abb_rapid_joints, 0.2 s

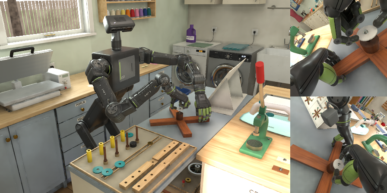R joints 54 24 -42 103 53 -86 17, 509 -50 79, -6 8 -100, 78 62 0, 20, tips 17 22 107, 18 69 108, 6 45 64, -10 42 58, -22 41 52. L joints 85 24 -95 75 85 -45 3, 595 27 20, 0 0 -100, -66 75 0, 39, tips 15 -19 125, 21 -72 126, 4 -74 124, -12 -72 122, -28 -70 109. Torso joints 406. Base. Camera 1088 -1209 663, -54 76 -36, 82 57 -2
T_ROB_R: MoveAbsJ [53.8,24.3,-42.0,102.9,53.4,-85.8,17.0], vmax, fine, tool0;
T_ROB_R: g_MoveTo 19.6;
T_ROB_R: Set_thumb [16.9,22.2,107.2];
T_ROB_R: Set_index [17.6,69.0,107.6];
T_ROB_R: Set_middle [6.2,44.8,64.4];
T_ROB_R: Set_ring [-9.7,42.4,57.6];
T_ROB_R: Set_little [-21.6,41.3,52.1];
T_ROB_L: MoveAbsJ [85.2,23.9,-95.0,74.9,85.2,-44.9,3.5], vmax, fine, tool0;
T_ROB_L: g_MoveTo 39.3;
T_ROB_L: Set_thumb [15.3,-18.8,124.6];
T_ROB_L: Set_index [21.3,-72.5,125.8];
T_ROB_L: Set_middle [4.2,-73.7,124.4];
T_ROB_L: Set_ring [-12.3,-72.3,121.6];
T_ROB_L: Set_little [-27.9,-69.9,109.4];
Set_torso [405.6];
Set_base [0.0,0.0,0.0];

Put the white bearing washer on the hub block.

T_ROB_R: MoveAbsJ [53.1,24.4,-42.2,102.8,53.0,-85.2,16.7], vmax, fine, tool0;
T_ROB_R: g_MoveTo 4.7;
T_ROB_R: Set_thumb [16.2,24.6,105.7];
T_ROB_R: Set_index [18.4,63.4,105.3];
T_ROB_R: Set_middle [6.2,44.9,64.4];
T_ROB_R: Set_ring [-9.8,42.1,57.5];
T_ROB_R: Set_little [-21.0,40.4,52.7];
T_ROB_L: g_MoveTo 23.8;
T_ROB_L: Set_thumb [15.4,-37.8,120.6];
T_ROB_L: Set_index [20.4,-60.4,123.5];
T_ROB_L: Set_middle [4.2,-72.4,124.1];
T_ROB_L: Set_ring [-12.1,-68.3,120.7];
T_ROB_L: Set_little [-27.9,-69.8,109.4];
